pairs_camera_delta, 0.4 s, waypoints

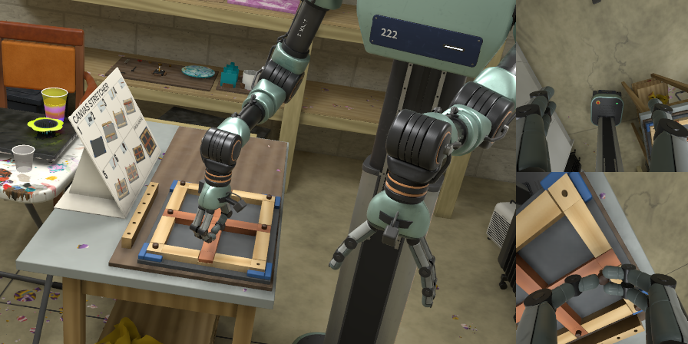R -110 151 1459, -13 88 45, -57 30 -77, 4, tips 0 -12 129, 12 9 130, -12 9 131. L 191 162 962, -12 88 45, -90 -29 32, 126, tips 0 75 145, 12 -74 147, -12 -74 147. Base. Camera 891, 13 -88 -45

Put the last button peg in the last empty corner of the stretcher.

R: position x=+102 y=+26 z=-12 rotation rx=+0.3 ry=-0.1 rz=-0.5 grip=-4 thumb thumb_x=+0 thumb_y=+4 thumb_z=-2 index index_x=+0 index_y=-4 index_z=-2 middle middle_x=+0 middle_y=-5 middle_z=-3 | L: position x=+0 y=+0 z=+0 rotation rx=+0.0 ry=+0.0 rz=+0.1 | base forward=+0 left=+0 turn_left=+0.0
